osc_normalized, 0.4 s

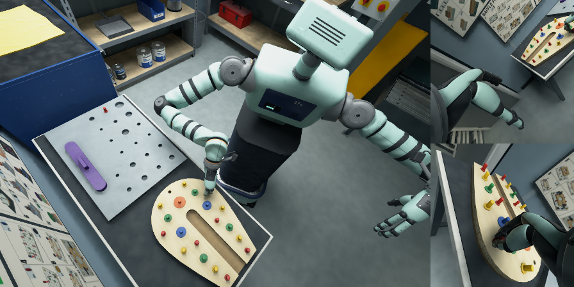R 469 -157 44, 0 0 -100, 99 16 0, 3, tips 13 31 105, 18 46 105, 3 48 105. L 459 307 322, 0 0 -100, -91 42 0, 81, tips 13 10 103, 18 -89 104, 3 -90 105. Base. Camera 743 -134 794, -54 -8 -84, -34 93 13

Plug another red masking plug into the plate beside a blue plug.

[0.000, 0.000, 0.004, 0.000, 0.000, 0.000, 1.00, -0.009, 0.003, -0.005, 0.000, 0.000, 0.000, 0.000, 0.000, 0.000, -0.001, -0.002, 0.001, 0.000, 0.000, 0.000, -1.00, 0.000, 0.000, 0.000, 0.000, 0.000, 0.000, 0.000, 0.000, 0.000, 0.000, 0.000, 0.000]
